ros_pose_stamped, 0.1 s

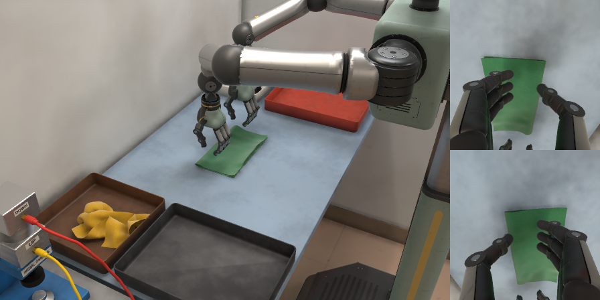R 588 -93 76, 0 0 -100, -100 1 0, 40, tips 0 -30 145, 23 28 146, 0 28 147, -23 28 146. L 591 115 77, 0 0 -100, 100 -1 0, 40, tips 0 30 145, 23 -28 146, 0 -28 146, -23 -28 146. Base. Camera -46 1226 933, 39 -73 -56, -88 -47 0
right_pose: {position: {x: 0.5877, y: -0.0930, z: 0.0764}, orientation: {x: -0.705, y: 0.709, z: -0.002, w: 0.001}}
right_gripper: {position: 0.0403}
right_thumb: {thumb_x: 0.0000, thumb_y: -0.0296, thumb_z: 0.1447}
right_index: {index_x: 0.0230, index_y: 0.0282, index_z: 0.1463}
right_middle: {middle_x: 0.0000, middle_y: 0.0284, middle_z: 0.1467}
right_ring: {ring_x: -0.0230, ring_y: 0.0277, ring_z: 0.1464}
left_pose: {position: {x: 0.5911, y: 0.1145, z: 0.0769}, orientation: {x: 0.711, y: 0.703, z: -0.001, w: 0.001}}
left_gripper: {position: 0.0402}
left_thumb: {thumb_x: 0.0000, thumb_y: 0.0297, thumb_z: 0.1450}
left_index: {index_x: 0.0230, index_y: -0.0277, index_z: 0.1460}
left_middle: {middle_x: 0.0000, middle_y: -0.0281, middle_z: 0.1464}
left_ring: {ring_x: -0.0230, ring_y: -0.0275, ring_z: 0.1463}
base: {forward: 0.0000, left: 0.0000, turn_left: 0.000}

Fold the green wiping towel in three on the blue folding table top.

right_pose: {position: {x: 0.5897, y: -0.0927, z: 0.0558}, orientation: {x: -0.705, y: 0.709, z: -0.002, w: 0.001}}
right_thumb: {thumb_x: 0.0000, thumb_y: -0.0297, thumb_z: 0.1446}
right_index: {index_x: 0.0230, index_y: 0.0285, index_z: 0.1464}
right_middle: {middle_x: 0.0000, middle_y: 0.0283, middle_z: 0.1464}
right_ring: {ring_x: -0.0230, ring_y: 0.0280, ring_z: 0.1464}
left_pose: {position: {x: 0.5926, y: 0.1159, z: 0.0567}, orientation: {x: 0.710, y: 0.704, z: -0.001, w: 0.000}}
left_gripper: {position: 0.0406}
left_thumb: {thumb_x: 0.0000, thumb_y: 0.0299, thumb_z: 0.1449}
left_index: {index_x: 0.0230, index_y: -0.0280, index_z: 0.1461}
left_middle: {middle_x: 0.0000, middle_y: -0.0282, middle_z: 0.1468}
left_ring: {ring_x: -0.0230, ring_y: -0.0279, ring_z: 0.1464}
base: {forward: -0.0001, left: 0.0000, turn_left: 0.000}
